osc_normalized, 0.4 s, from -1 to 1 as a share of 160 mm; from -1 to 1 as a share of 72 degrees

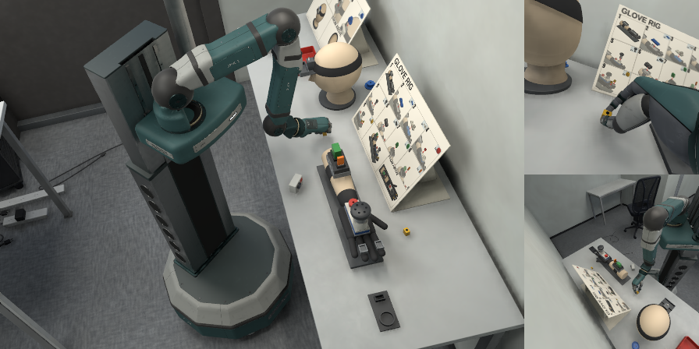R 260 403 38, -7 46 -88, 79 57 24, 2, tips 16 36 124, 16 59 125, 7 45 63. Base. Camera 1012 -603 1383, -47 42 -78, 77 62 -13

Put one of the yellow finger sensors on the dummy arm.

[-0.001, 0.000, -0.078, 0.000, 0.000, 0.000, 1.00, 0.000, 0.000, 0.000, 0.000, 0.000, 0.000, 0.000, 0.000, 0.000, 0.000, 0.000, 0.000]
